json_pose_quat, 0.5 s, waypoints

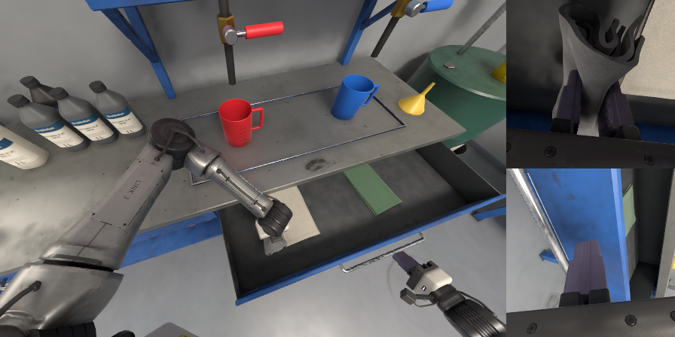R 411 -419 823, 69 50 -52, 43 28 86, 0. L 351 5 806, 0 0 -100, 61 -80 0, 19. Base. Head 20 59. Camera 223 22 1439, 48 17 -86, 33 -94 0
{"right": {"position": [0.411, -0.419, 0.823], "rotation": [0.218, 0.406, 0.770, 0.441], "gripper": 0.000}, "left": {"position": [0.351, 0.005, 0.806], "rotation": [0.000, -0.947, -0.320, 0.002], "gripper": 0.019}, "base": [0.000, 0.000, 0.000], "head": [0.341, 1.038]}

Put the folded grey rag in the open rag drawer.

{"right": {"position": [0.411, -0.418, 0.801], "rotation": [0.230, 0.379, 0.769, 0.460]}, "left": {"position": [0.326, 0.035, 0.746], "rotation": [-0.002, -0.947, -0.320, 0.003], "gripper": 0.011}}
